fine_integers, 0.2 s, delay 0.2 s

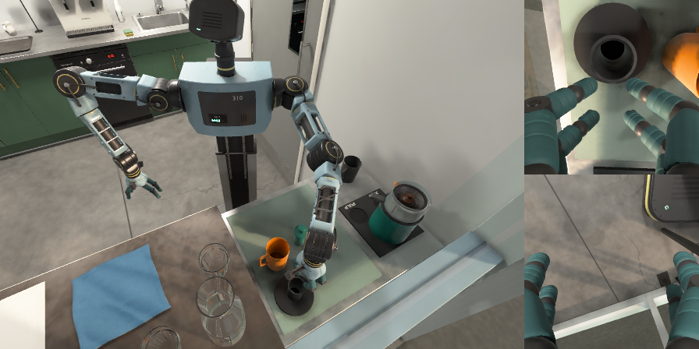R 169 -417 25, 0 0 -100, 0 100 0, 112, tips 19 -66 131, 19 66 131, -19 66 131, -19 -66 131. L 616 243 147, 0 0 -100, -89 -46 0, 25, tips 19 21 131, 19 -21 131, -19 -20 131, -19 21 131. Base. Camera 905 79 965, -66 4 -75, 5 100 1
16862,-41685,2500,-37,-31406,4,11170,1860,-6593,13112,1857,6585,13115,-1857,6583,13116,-1857,-6581,13117,61646,24320,14709,-26827,16290,67,2528,1864,2064,13074,1857,-2085,13089,-1857,-2023,13070,-1857,2072,13093,0,0,0

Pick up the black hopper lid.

16908,-41893,2389,-37,-31405,-59,11170,1861,-6583,13117,1857,6567,13123,-1857,6567,13123,-1857,-6567,13123,61697,24107,14737,-26805,16273,103,2579,1864,2081,13079,1857,-2116,13110,-1857,-2015,13082,-1857,2107,13078,598,-501,-572
